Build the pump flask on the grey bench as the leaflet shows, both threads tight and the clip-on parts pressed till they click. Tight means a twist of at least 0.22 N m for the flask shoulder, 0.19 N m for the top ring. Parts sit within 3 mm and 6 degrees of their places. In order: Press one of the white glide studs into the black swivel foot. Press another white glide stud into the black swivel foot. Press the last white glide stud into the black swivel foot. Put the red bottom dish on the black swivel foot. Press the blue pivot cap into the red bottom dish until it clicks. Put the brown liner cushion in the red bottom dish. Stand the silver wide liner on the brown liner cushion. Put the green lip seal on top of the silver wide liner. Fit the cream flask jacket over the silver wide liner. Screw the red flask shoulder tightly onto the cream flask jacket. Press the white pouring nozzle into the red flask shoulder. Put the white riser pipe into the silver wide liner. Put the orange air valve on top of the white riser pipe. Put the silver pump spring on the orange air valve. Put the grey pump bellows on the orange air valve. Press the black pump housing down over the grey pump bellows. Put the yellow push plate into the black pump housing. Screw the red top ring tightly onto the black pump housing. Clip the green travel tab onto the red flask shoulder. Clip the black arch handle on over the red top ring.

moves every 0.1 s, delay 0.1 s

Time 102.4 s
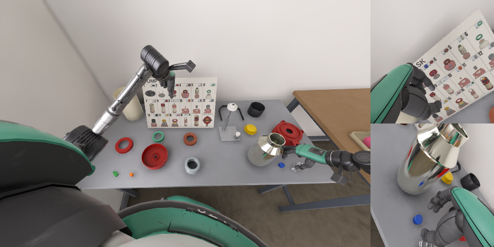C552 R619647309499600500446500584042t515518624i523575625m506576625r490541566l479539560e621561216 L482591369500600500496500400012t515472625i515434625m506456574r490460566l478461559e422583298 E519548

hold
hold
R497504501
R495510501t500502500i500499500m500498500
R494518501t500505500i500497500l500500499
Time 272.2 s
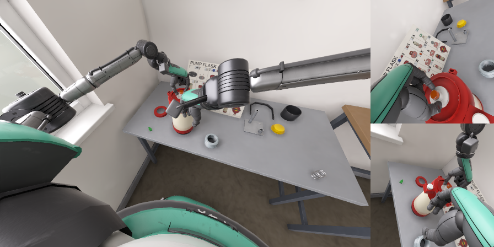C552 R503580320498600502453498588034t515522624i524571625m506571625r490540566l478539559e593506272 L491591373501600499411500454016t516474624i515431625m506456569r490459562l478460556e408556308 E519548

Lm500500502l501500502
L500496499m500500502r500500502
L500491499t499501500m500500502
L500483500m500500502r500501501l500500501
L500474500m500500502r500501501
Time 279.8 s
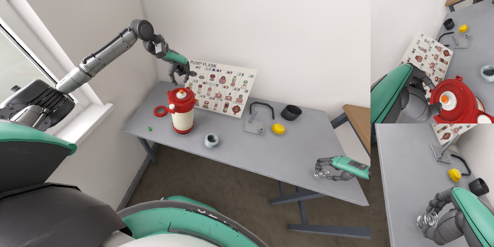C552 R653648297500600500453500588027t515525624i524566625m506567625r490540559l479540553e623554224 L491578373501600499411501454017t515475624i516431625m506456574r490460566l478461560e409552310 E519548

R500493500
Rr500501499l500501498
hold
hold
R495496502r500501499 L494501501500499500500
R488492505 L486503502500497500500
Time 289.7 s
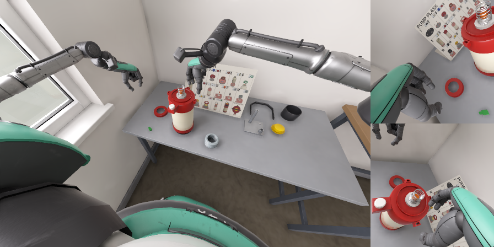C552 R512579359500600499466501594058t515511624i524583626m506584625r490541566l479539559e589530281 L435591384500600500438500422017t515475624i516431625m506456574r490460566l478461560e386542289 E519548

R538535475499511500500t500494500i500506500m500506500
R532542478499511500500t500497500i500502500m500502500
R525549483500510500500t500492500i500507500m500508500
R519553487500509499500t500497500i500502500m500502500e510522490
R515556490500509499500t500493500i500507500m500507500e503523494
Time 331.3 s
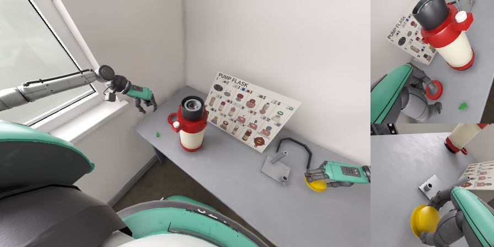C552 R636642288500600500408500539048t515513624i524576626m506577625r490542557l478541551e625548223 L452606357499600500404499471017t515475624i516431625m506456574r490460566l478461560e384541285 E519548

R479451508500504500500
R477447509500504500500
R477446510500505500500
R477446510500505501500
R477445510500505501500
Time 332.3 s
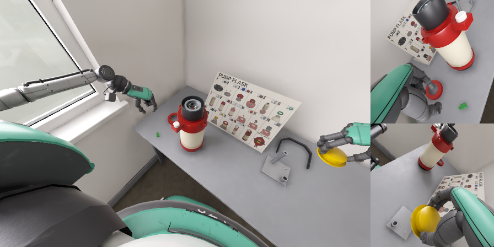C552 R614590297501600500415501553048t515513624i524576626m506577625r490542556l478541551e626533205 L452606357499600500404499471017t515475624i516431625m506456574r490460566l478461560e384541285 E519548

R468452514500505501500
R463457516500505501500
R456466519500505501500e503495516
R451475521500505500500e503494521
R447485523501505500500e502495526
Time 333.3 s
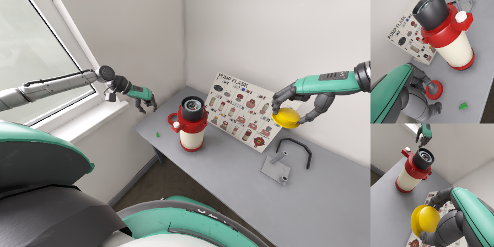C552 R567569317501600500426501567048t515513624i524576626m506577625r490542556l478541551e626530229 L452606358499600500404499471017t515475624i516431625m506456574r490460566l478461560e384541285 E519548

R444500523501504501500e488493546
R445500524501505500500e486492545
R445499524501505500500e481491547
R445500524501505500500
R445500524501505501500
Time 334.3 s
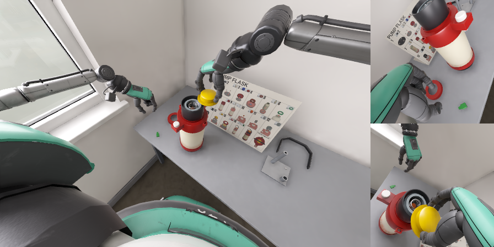C552 R512568339501600500437501577048t515513624i524576626m506577625r490542556l478541551e599522274 L452605357499600500404499471017t515475624i516431625m506456574r490460566l478461560e384541285 E519548

R471508513
R487512506
R499509502
hold
hold
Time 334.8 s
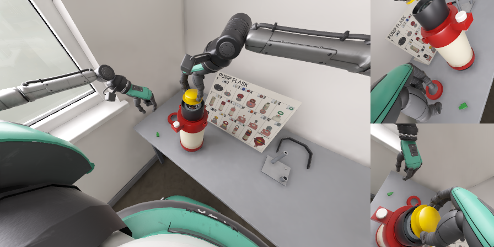C552 R504572343501600501438500579048t515513624i524576626m506577625r490542556l478541551e592524279 L452605357499600500404499471017t515475624i516431625m506456574r490460566l478461560e384541285 E519548

R500500500500501500500
hold
hold
hold
R501503498
R501507497
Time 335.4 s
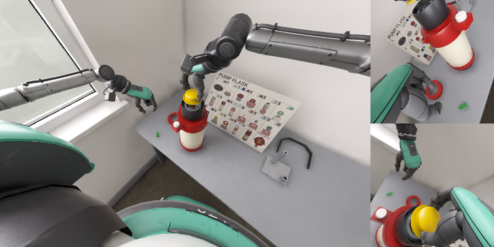C552 R504572343501600501439500579048t515513624i524576626m506577625r490542556l478541551e592524279 L452606357499600500404499471017t515475624i516431625m506456574r490460566l478461560e384541285 E519548

R500510497
R500511499
R500511500e500502500
R500511500
R500510500
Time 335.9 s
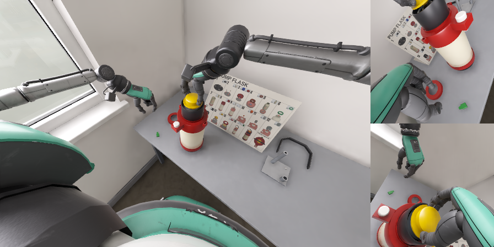C552 R504577342501600501439500579048t515513624i524576626m506577625r490542556l478541551e592526278 L452606357499600500404499471017t515475624i516431625m506456574r490460566l478461560e384541285 E519548

R500510500
hold
R500502500
hold
hold
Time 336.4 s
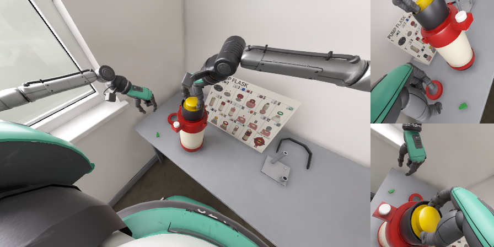C552 R504581342501600501439500579048t515513624i524576626m506577625r490542556l478541551e592527279 L452606357499600500404499471017t515475624i516431625m506456574r490460566l478461560e384541285 E519548

hold
Rt502517497i498491498m500492498
Rt501506500i499497500m500497500
Rt500499500i500501500m500501500
R500501500m500501500
Rt500499500i500502500m500502500
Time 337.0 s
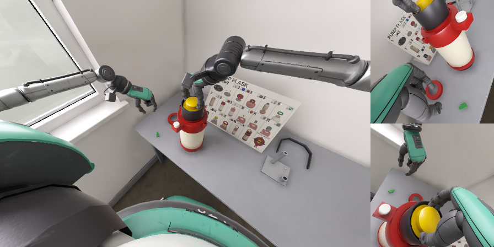C552 R504581342501600501439500579052t515511624i524578626m506579625r490542556l478541551e592527279 L452606357499600500404499471017t515475624i516431625m506456574r490460566l478461560e384541285 E519548

Rt500498500i500502500m500502500
Rt500495500i500507500m500506500r500499501l500499501
Rt500494500i500507500r500497503l500499504
Rm500505500r500499506l500499503
Rt500493500i500505500m500505500r500499505l501499505
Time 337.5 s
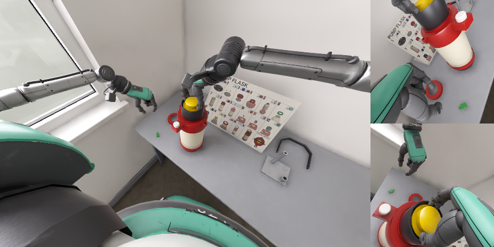C552 R504581342501600501439500579056t515511625i524582626m506583625r490540559l478540554e592527279 L452606357499600500404499471017t515475624i516431625m506456574r490460566l478461560e384541285 E519548

Ri500506500l501499504
Rt499492499m500505500r500500502l501499504
Rt499491499i500507499r500500502l500500502
Rt499490499r500500502
Ri500507500m500504501r500500502l500500501
R500500500t499489500i500507500m500504501
Rt499489500i500508500m500504501r500500501
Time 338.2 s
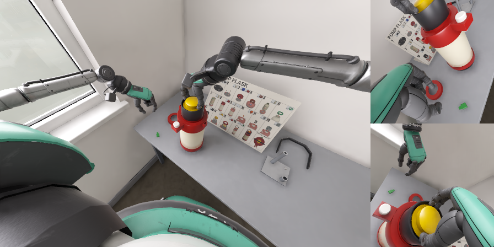C552 R504581342501600501439500579059t515511624i523583625m506585625r490540565l478539559e592527279 L452606357499600500404499471017t515475624i516431625m506456574r490460566l478461560e384541286 E519548

R500495500t500488500
R500489500500500500500t500488499
R500479500i501508500m500503500
R500471500t500501500i500499500m500499499
R500473499t501514501i500492500m500494499r500501499l500500498
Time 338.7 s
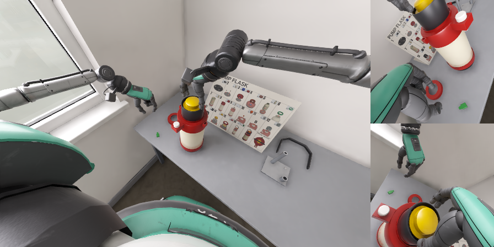C552 R504577342501600501439500579076t515499624i523591625m506589626r490540566l479539560e592526278 L452606357499600500404499471017t515475624i516431625m506456574r490460566l478461560e384541285 E519548

R500480499t500507501i500495500m500497500r500500501l501500500
Rt500504500i500498500e500493499
R500496500t500506500i500496500m500497500r499500500l501500500
Rt500500499i500499500m500501500r499500500l499500500
Rt500499500i500501500m500501500
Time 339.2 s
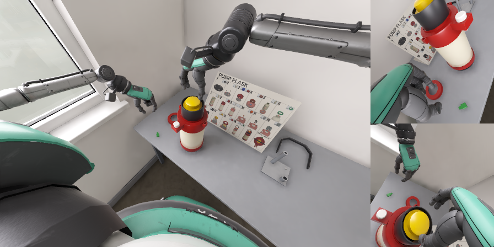C552 R504568342501600501439500579058t515511625i523583625m506584625r490540566l479539559e592521278 L452606357499600500404499471017t515475624i516431625m506456574r490460566l478461560e384541285 E519548

R500500500
Rl501500500 Lt500502500i499497500m500500501
Lt500515502i499482500m499497512r500500506l501500501
Lt500537498i500462494m497474535r499492527l501500515
Lt500550487i501454487m496436538r496455547l496479540
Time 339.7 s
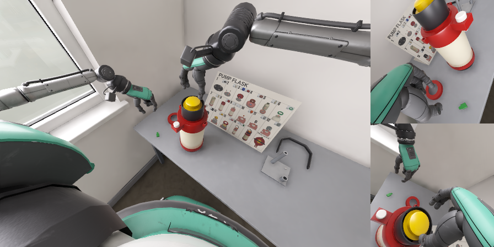C552 R504568342501600501439500579062t515508625i524585625m506585625r490540566l479539559e592522278 L452606357499600500404499471033t515485626i515419626m506455583r490460570l479462561e384541285 E519548

Lt499541484i503464486m497423519r498422534l492437538
Lt500525484i506480490m501446499r498423508l489418506
Li505489492m502477493r499459493l495442486
Lt501504495m501490495r501485493l500477484
Lr500493496l501493493
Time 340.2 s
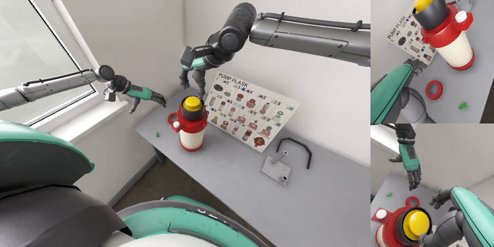C552 R504568342501600501439500579062t515508625i524585625m506585625r490540566l479539559e592522278 L452606357499600500404499471096t515535608i520374610m504376611r487377609l469383592e384541285 E519548

L502502501500499500500t500499500i500499500m500497499l500496495
L505505505500498500500t500499501i500500501
L510512511500496500500r500502502l500501501
L517521518500494500500t500497503i500502502m500501501
L523529524500491500500t500497504i500505504m500505504r500504504l501501501
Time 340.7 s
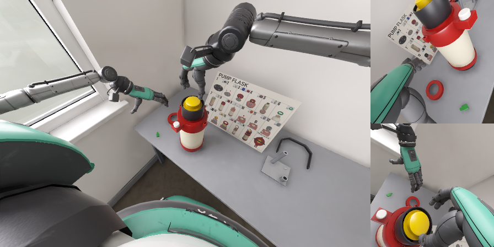C552 R504568342501600501439500579062t515508625i524585625m506585625r490540566l479539559e592522278 L454608360499600500405500469096t515535607i521371608m504370608r487370605l470378587e385544287 E519548

L527533528500489500500t500496504m500505504r500503503
L529534530501488500500t500497503i500506504m500505504r500505504l501502502
L530536530501488500500t500497503i500504503m500504504
L530536531501488500500t500497502i500504504m500504504r500505504l500503503
L529536531501489500500t500497501i500503503m500504503
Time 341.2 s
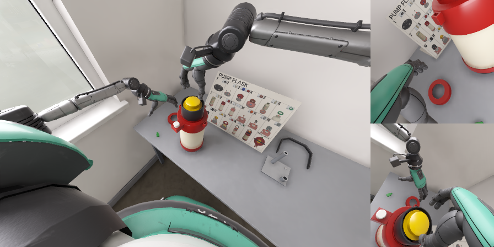C552 R504568342501600501439500579062t515508625i524585625m506585625r490540566l479539559e592521278 L468626374500600499413499451096t515529613i521378614m504377615r487377611l472383592e402563299 E519548

L527535529501489500500t500497501i500505503m500505503r500504503l500502502
L524535524501491500500
L517530517502493500500t500499501
L508523509
L501514503t500500501
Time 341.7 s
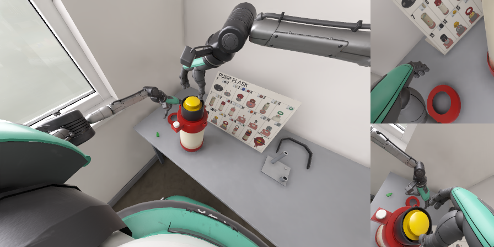C552 R504568342501600501439500579062t515508625i524585625m506585625r490540566l479539559e592521278 L479642386500600499421499439096t515526615i521383617m504383618r487382615l472385594e418572305 E519548

Lt500498501
Lt500499500
L500500500t500495502i500503502m500502501
Lt500499501i500499500m500499500
L500501500t500496502i501500500m500500501
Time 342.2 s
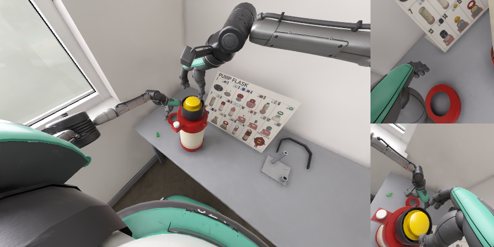C552 R504568342501600501439500579062t515508625i524585625m506585625r490540566l479539559e592522278 L479645387500600500421500438096t515524616i521384618m504383619r487382615l472385594e419573305 E519548

L497505502t500501500i500499499m500499500
L495511503t500501500r500501500
L494520504
L496525503499500500500i500500501m500501500r500501501l500501501
L497525502t500496501i501500500
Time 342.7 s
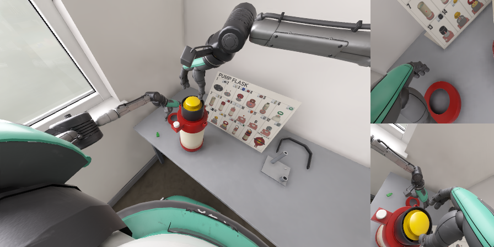C552 R504568342501600501439500579062t515508625i524585625m506585625r490540566l479539559e592522278 L478651388500600500421500438096t515523617i521384617m504383619r487383615l472385595e423576305 E519548

L499519501t500499500i500501501
L500510500
Lt500502500
hold
hold
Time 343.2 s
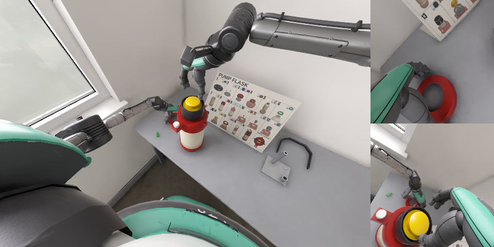C552 R504568342501600501439500579062t515508625i524585625m506585625r490540566l479539559e592522278 L477657388500600499421499438096t515522618i521384618m504384619r488383616l472386595e426577305 E519548

hold
Lt500495502i500505503m500504503r500506503l500505504
hold
Lt500496502i500506503m500504503r500505503l500504503
Lt500498501i500505503m500505503r500504503l500506504
Li500504503m500505503r500504502l500507504
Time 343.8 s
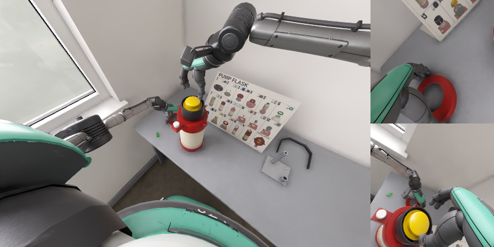C552 R504568342501600501439500579062t515508625i524585625m506585625r490540566l479539559e592522278 L477657388500600499421499438096t515518620i521390622m504388622r488389619l472392600e426577305 E519548

Lt500496502i500505502m500505502r500506502
Lt500496502i500506502m500506501r500506501l500502501
Lt500496502i500506501r500505500l500499500
Lt500497502i500498500m500505501r500505500
Lt500497501m500506500r500505500
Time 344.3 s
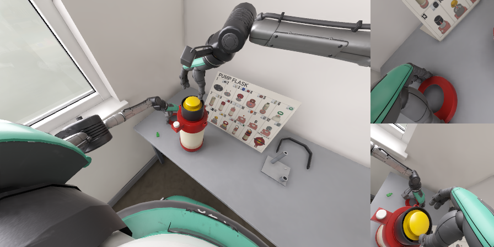C552 R504568342501600501439500579062t515508625i524585625m506585625r490540566l479539559e592522278 L477657388500600500421499438096t515513622i521402626m504396625r488398622l472397603e426577305 E519548

Lt500501500r500505500l501502501
Lm500505500r500505500l501503502
Lt500491503i501500500m500501500r500502500l500504502
Lt500477505i500507502m500505500l500505502
Lt501464505i500514503m500508500
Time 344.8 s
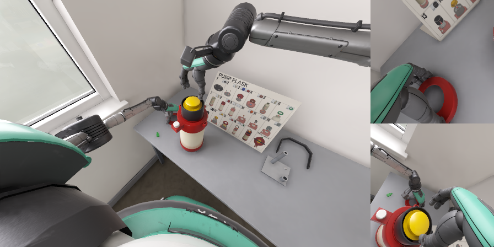C552 R504568342501600501439500579062t515508625i524585625m506585625r490540566l479539559e592522278 L477657388500600499421499438096t515511623i521400626m504401625r488404622l472402606e426577305 E519548

Lt501462503i499516502m500513500r500506501
Lm500514500r500507501
Lt500465503i499516503m501515500l499497499
L501495500t499465502
L500489500e491494500
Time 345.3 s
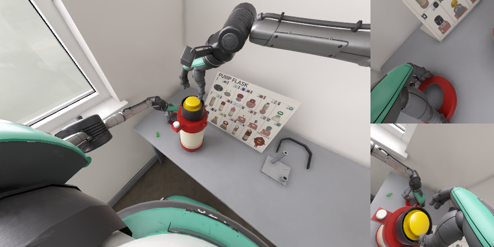C552 R504568342501600501439500579062t515508625i524585625m506585625r490540566l479539559e592522278 L477657388499600499421499438092t516508624i521401626m504401625r487404622l473405607e426577305 E519548

L500484500e489492501
L499484500
L500489499
Lt498464502m501513500r501505500
hold
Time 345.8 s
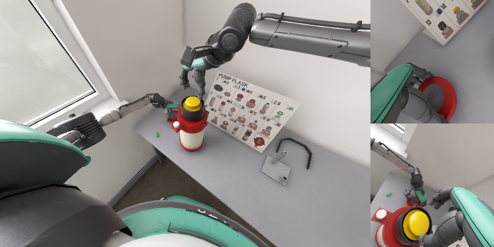C552 R504568342501600501439500579062t515508625i524585625m506585625r490540566l479539559e592522278 L477651388500600500421499438092t516508624i521402627m504401625r487405622l472404606e422574305 E519548

hold
hold
hold
Rt500495500i500507499m500503500r500500501
Rt500481498i499518496m500513498r500502515l500499504
Rt500467491i498530491m499526494r497525542l499506529
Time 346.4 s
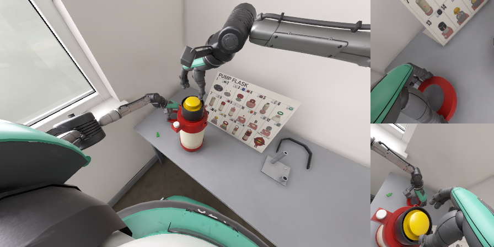C552 R504568342501600501439500579068t515505625i523590625m506587625r490540567l479539560e592522278 L477651388500600499421499438092t515508624i521402627m504401625r487405622l472404606e422574305 E519548

Rt501466486i498536484m498534488r497567544l494539545
Rt500476486m498530486r496580522l490580522
Rt499488489i499513491r501557498l491574496
Rt500495494m499508494l495544478
Rt500498497r501513493l500514487
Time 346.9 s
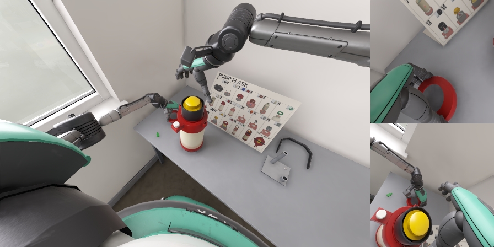C552 R504568342501600501439500579096t515464607i521630607m504629609r487622609l468620589e592522278 L477651388500600499421499438092t515508624i521402627m504401625r487405622l472404606e422575305 E519548

R501501500500500501500l501505494
R503505501498501504500
R507511502496502508500 L500498500t499465503r501506500
R513521504493503515500 L500493500500498500500
R519530506490505521500 L500485501500496500500
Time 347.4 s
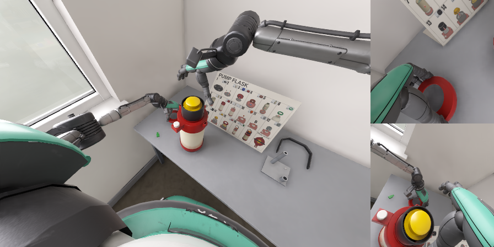C552 R506573343490599496441498580096t515464606i521630607m504630608r487631605l469625583e596527276 L477650388500600499422500438092t514509624i521402627m504402625r487405622l472404606e421574305 E519548

R522536507487506524500 L500471500500494500500i498514502r501503500
R522538507486506525500 L500458500500491500500
R521539506486506526500 L499448500500489500500
R521540506487506526500 L499443500500488499500
R521540506487507526500 L499441500500487499500
